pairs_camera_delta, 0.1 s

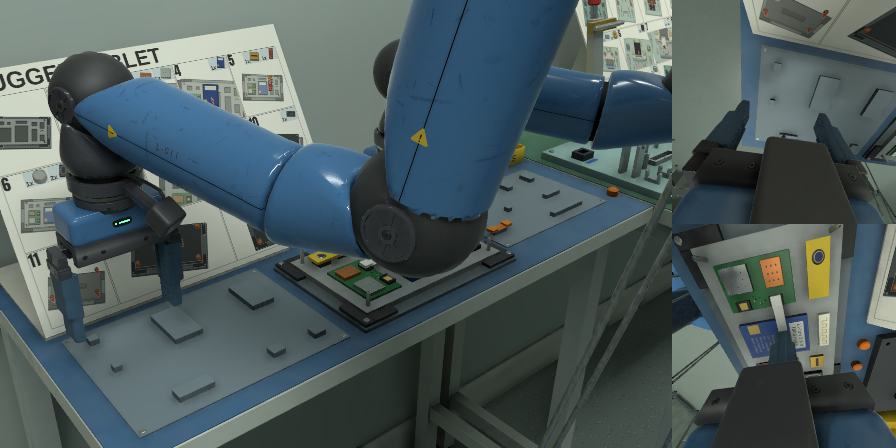R 80 25 956, 0 89 45, -63 -35 69, 0. L -215 85 760, 0 89 45, 78 -28 57, 94. Base. Camera 487, 0 -89 -45

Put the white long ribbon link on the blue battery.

R: position x=+0 y=+0 z=+0 | L: position x=+0 y=+0 z=+0 | base forward=+0 left=+0 turn_left=+0.0
